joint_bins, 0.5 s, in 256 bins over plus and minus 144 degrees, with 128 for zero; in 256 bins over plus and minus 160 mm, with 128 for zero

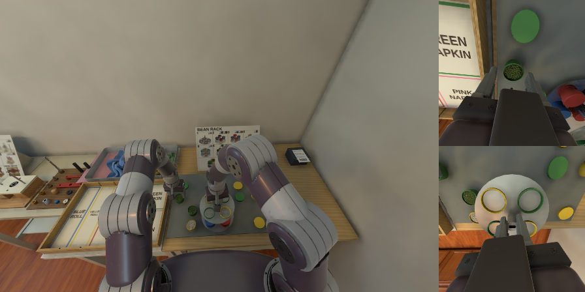R joints -31 26 30 99 0 25 20, 377 1 158, 0 0 -100, 20 -98 0, 21. L joints 4 48 22 89 0 21 -7, 471 221 68, 0 0 -100, -5 -100 0, 62. Torso joints 804. Base. Camera 27 -1 864, 72 -2 -69, -3 -100 0

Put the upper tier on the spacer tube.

128 130 129 127 129 126 126 29 128 128 128 128 128 128 128 169 128 128 128 128
